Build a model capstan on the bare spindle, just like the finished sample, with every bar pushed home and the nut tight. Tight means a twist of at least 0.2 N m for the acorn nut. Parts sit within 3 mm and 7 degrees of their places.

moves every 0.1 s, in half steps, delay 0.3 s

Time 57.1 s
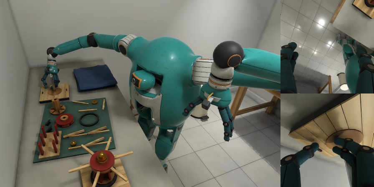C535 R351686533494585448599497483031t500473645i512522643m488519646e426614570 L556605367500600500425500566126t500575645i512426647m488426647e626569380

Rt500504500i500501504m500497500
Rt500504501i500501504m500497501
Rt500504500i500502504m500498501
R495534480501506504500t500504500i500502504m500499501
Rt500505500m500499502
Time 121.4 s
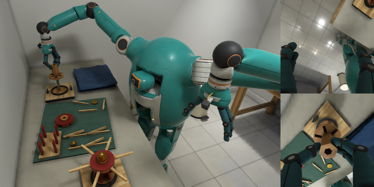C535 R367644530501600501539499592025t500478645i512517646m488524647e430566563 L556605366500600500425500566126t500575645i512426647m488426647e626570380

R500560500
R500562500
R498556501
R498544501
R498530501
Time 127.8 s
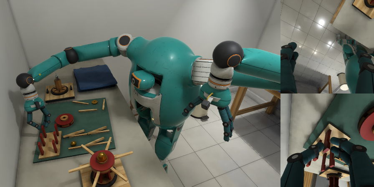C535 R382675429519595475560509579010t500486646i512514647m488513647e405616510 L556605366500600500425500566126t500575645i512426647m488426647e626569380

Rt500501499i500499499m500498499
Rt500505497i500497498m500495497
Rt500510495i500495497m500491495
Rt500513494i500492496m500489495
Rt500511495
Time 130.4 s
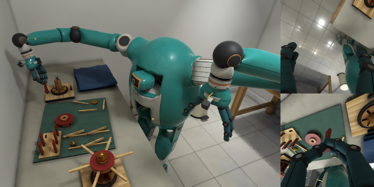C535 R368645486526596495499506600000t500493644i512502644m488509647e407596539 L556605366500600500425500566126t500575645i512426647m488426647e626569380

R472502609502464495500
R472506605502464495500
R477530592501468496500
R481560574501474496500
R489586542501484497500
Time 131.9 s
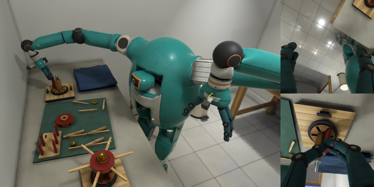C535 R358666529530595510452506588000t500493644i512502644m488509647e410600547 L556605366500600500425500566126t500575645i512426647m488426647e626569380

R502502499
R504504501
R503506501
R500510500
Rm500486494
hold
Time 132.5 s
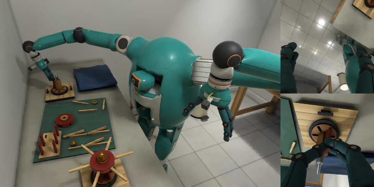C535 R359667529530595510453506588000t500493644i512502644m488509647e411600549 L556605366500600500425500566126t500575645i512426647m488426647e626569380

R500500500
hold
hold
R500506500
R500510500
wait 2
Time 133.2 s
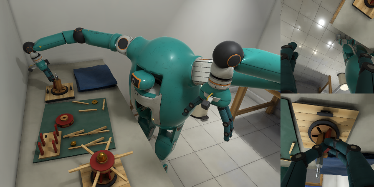C535 R359668529530595510453506588000t500493644i512502644m488509647e411600549 L556605366500600500425500566126t500575645i512426647m488426647e626569380

hold
Rt500504498i500498499m500493497
Rt500499500i500499500m500499500
Rt500498500i500502500m500502500
Rt500497500i500503500m500503500
Rt500497500i500505500m500504500
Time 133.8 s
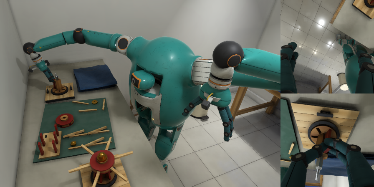C535 R359670529530595510453506588000t500493644i512502644m488509647e411601548 L556605366500600500425500566126t500575645i512426647m488426647e626569380

Rt500495500i500508501m500505499
R500500500t500495501i500508502
Ri500508503m500502500
hold
Ri500504501
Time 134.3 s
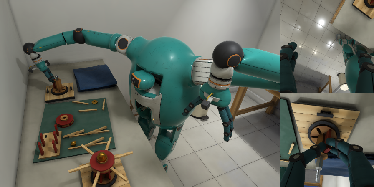C535 R359670529530595510453506588004t500488645i512506644m488513647e411601548 L556605366500600500425500566126t500575645i512426647m488426647e626569380

Rt500499500
hold
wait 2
R502450495
R506404485500504500500
R516400459499514503500
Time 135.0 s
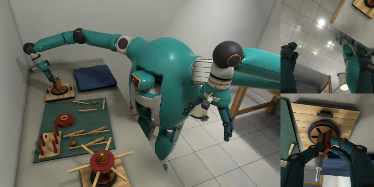C535 R359670529530595510453506588014t500484645i512515646m488515647e411601549 L556605366500600500425500566126t500575645i512426647m488426647e626569380

R529428431499524503500
R535458410499532504500
R539482396499536504500
R541494391499538503500
R543498390499538503500
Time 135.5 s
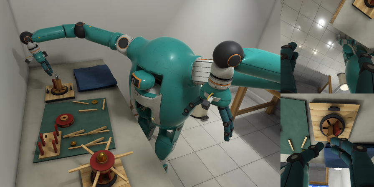C535 R363651520529595506462506592014t500484645i512515646m488515647e412592551 L556605366500600500425500566126t500575645i512426647m488426647e626569380

R543500390498538501500
R543500390496538501500
R542500393496540501500
R542500393497540499500
R541500391497538497500e483516455
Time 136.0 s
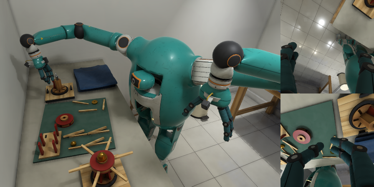C535 R374648490526596496496505600014t500484645i512515646m488515647e410593547 L556605366500600500425500566126t500575645i512426647m488426647e626569380

R541502391497538497500
R542506393497538497500
R542516395495538498500
R540534400495536498500
R534554408497532497500
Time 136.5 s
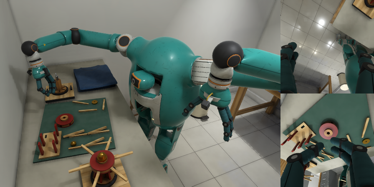C535 R386649460523596485532507595014t500484645i512515646m488515647e406598536 L556605366500600500425500566126t500575645i512426647m488426647e626570380

R526580432497524497500
R516592459497514497500
R507562483497508499500
R501520496
hold
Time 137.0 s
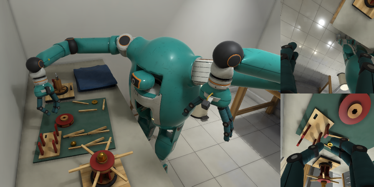C535 R396661434519595476559509581014t500484645i512515646m488515647e404608521 L556605366500600500425500566126t500575645i512426647m488426647e626569380

hold
hold
hold
hold
R501514502502498499500
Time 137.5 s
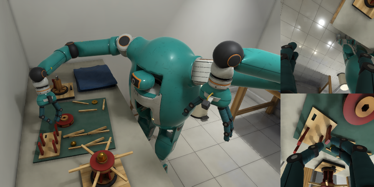C535 R397669432519595474561509578014t500484645i512515646m488515647e404612520 L556605366500600500425500566126t500575645i512426647m488426647e626569380

R501528502502496499500
R501532502
R500524500
R500514500
hold
hold
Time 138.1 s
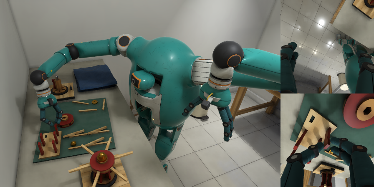C535 R397674432520595475560508580014t500484645i512515646m488515647e404614519 L556605366500600500425500566126t500575645i512426647m488426647e626570380

Rt500504500i500496500m500495500
Rt500505500m500494500
Rt500505500i500496500
Rt500505500i500495500m500494500
Rt500505500m500494500
Rt500501500i500495500m500499499
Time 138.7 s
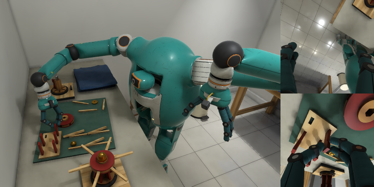C535 R397675432520595475560508580009t500486646i512513646m488512647e405615519 L556605366500600500425500566126t500575645i512426647m488426647e626570380

Rt500499500i500495500
Rt500504498i500499499m500495498
Rt500509496i500497498m500491497
Rt500514494i500494496m500488496
Rt500514494i500493497m500487495
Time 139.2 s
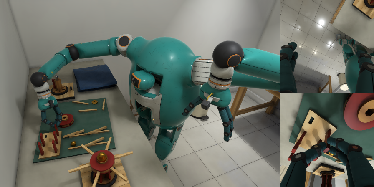C535 R397675432520595475560508580002t500489646i512507647m488509647e405615519 L556605366500600500425500566126t500575645i512426647m488426647e626570380

R500498500i500495498
R500488500t500511495m500486494
R499474504501496502500
R490452527502480506500m500485494
R478436554504462511500
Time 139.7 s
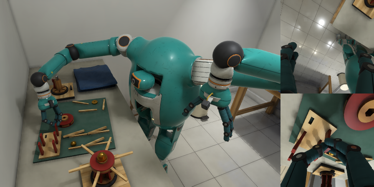C535 R397675432520595475560508580000t500493645i512502644m488509648e405615519 L556605366500600500425500566126t500575645i512426647m488426647e626570380

R468446579505446515500
R463470595505432515500
R461486602506426513500
R459494603506424513500
R459500603508424510500
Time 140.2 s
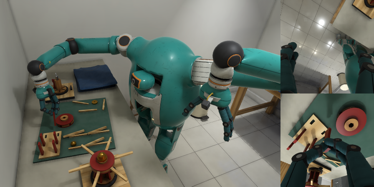C535 R392663443518597482537510593000t500493645i512502644m488509648e404607525 L556605366500600500425500566126t500575645i512426647m488426647e626569380

R460500605509424508500
R459500603510424503500
R457500603511422501500
R457502603510422499500
R459502603511424496500
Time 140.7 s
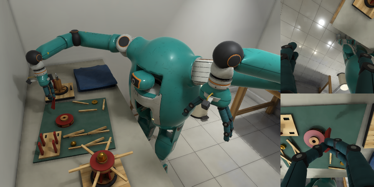C535 R381661472514599500466505594000t500493645i512502644m488509648e407600539 L556605366500600500425500566126t500575645i512426647m488426647e626570380

R460502605512424492500
R459506603511424490500
R459516598511426488500
R465522590513434487500
R479518556508460491500
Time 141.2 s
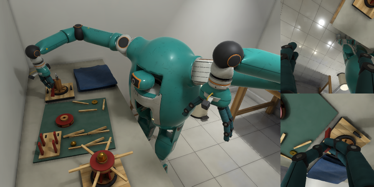C535 R369661501511598519412500548000t500493645i512502644m488509648e410594547 L556605366500600500425500566126t500575645i512426647m488426647e626570380

R493506517503486497500
hold
hold
hold
R500500500
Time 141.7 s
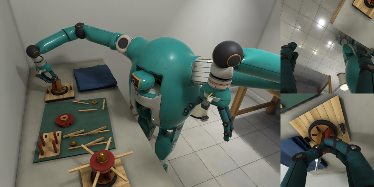C535 R362665520508595530400507504000t500493645i512502644m488509648e412593551 L556605367500600500425500566126t500575645i512426647m488426647e626570380

R503504503503498501500
R508510506507494502500
R509512508507492502500
hold
Rt500510496m500484493
hold
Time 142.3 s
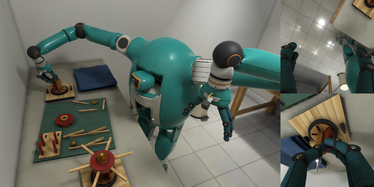C535 R363666521506594533400506502000t500493645i512502644m488509648e412593551 L556605366500600500425500566126t500575645i512426647m488426647e626570380

hold
R502502499
R502504499
R502508499
R500510500
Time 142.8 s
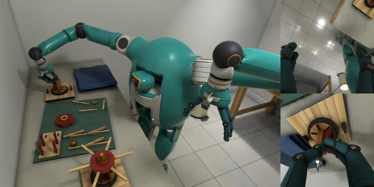C535 R363667521505594535400505500000t500493645i512502644m488509648e412593551 L556605366500600500425500566126t500575645i512426647m488426647e626570380

R500508500
hold
hold
R501500502
R501494502
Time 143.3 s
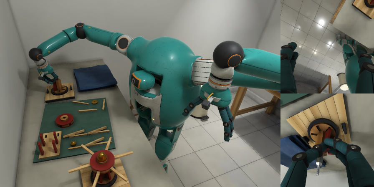C535 R364668521505594535400505501000t500493645i512502644m488508648e412594551 L556605366500600500425500566126t500575645i512426647m488426647e626569380

R500494500
hold
R500498500
hold
hold
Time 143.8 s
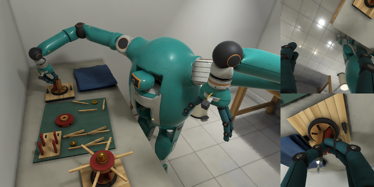C535 R364667521505594535400505501000t500493645i512502644m488509648e412593551 L556605366500600500425500566126t500575645i512426647m488426647e626570380

R500502500
R499504498
R499508498
R500510500
R501508502
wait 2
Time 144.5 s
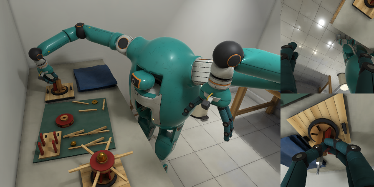C535 R363667521505594535400505500000t500493645i512502644m488509648e412594551 L556605366500600500425500566126t500575645i512426647m488426647e626570380

hold
R500506500
R500510500
hold
hold
Rt500507497i500498499m500488495
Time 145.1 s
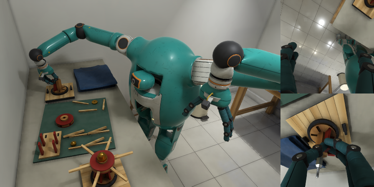C535 R364669521505594535400505500000t500493645i512502644m488509648e412594551 L556605366500600500425500566126t500575645i512426647m488426647e626570380

Rt500503499i500499500m500496499
Rt500499500i500501500m500501500
Rt500498500i500502500m500502500
R500504500t500496500i500504500m500503500
Rt500496500i500505500m500504499
Rt500493500i500508502m500506499
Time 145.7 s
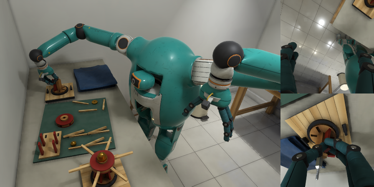C535 R364669521505594535400505501000t500492646i512502644m488510648e412595551 L556605366500600500425500566126t500575645i512426647m488426647e626569380

Ri500508502m500504499
Rt500496500i500507502m500502499
Rt500499500i500505501
Rm500499500
hold
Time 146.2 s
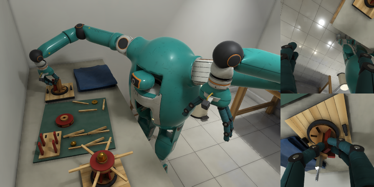C535 R364670521505594535400505501010t500485646i512510645m488515647e412595551 L556605366500600500425500566126t500575645i512426647m488426647e626570380

hold
R504460480499512503500
R509428457496526506500
R517446425491544510500
R522484397487560513500
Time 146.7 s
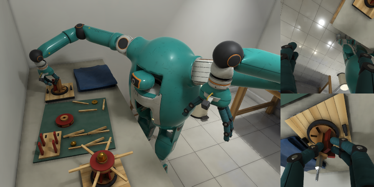C535 R364669521506594535400505502014t500484646i512514646m488515647e412595551 L556605366500600500425500566126t500575645i512426647m488426647e626570380

R524500384487570513500
R522500385487572511500
R524500384486572509500e481520451
R524498384487572506500
R524500384489572504500
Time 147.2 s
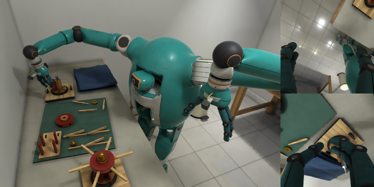C535 R369660495509597521414497550014t500484646i512515646m488515647e409596544 L556605366500600500425500566126t500575645i512426647m488426647e626570380

R524500384489574499500
R524500384489574498500
R524500384490572495500
R524500384491572492500
R522502385492572490500
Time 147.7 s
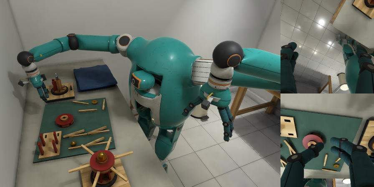C535 R376660463514599502466503594014t500484646i512515646m488515647e404603529 L556605366500600500425500566126t500575645i512426647m488426647e626570380

R522508385492572488500
R523518387493570485500
R522538397492564484500
R518552416493552485500
R509538453497530492500
